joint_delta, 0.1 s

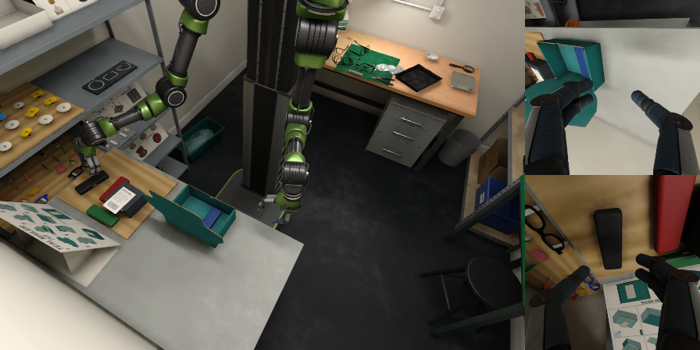R joints 27 21 64 -38 -62 -87, 594 -537 916, 33 -6 -94, 21 98 1, 65, tips 0 -41 146, 12 41 147, -12 40 147. L joints 20 -9 117 -6 -89 -110, 443 287 1002, 24 -47 -85, 14 88 -45, 54, tips 0 36 145, 12 -35 146, -12 -35 146. Torso joints 787. Base. Camera 957 467 1979, -55 -24 -80, -47 88 6

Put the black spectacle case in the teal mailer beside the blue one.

R502511483496506507500t500500500i500500500m500500500 L501499501500500500501t500500500i500500500m500500500 B500500500
